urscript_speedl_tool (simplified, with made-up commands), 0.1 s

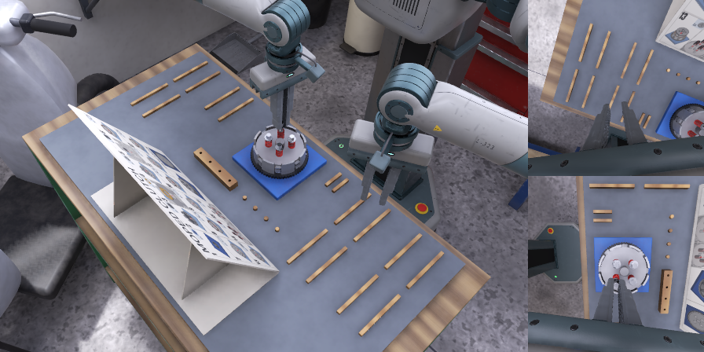R 33 783 728, -1 100 0, -83 0 -55, 10. L 204 749 506, 0 100 0, -95 0 32, 24. Camera 909, 0 81 59, 100 1 0

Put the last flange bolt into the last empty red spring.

right: speedl(in_tool([0.001, 0.003, 0.024, 0.00, 0.00, 0.00]), a=5)
right: rq_move(254)
left: speedl(in_tool([0.000, 0.000, 0.000, 0.00, 0.00, 0.00]), a=5)
left: rq_move(208)
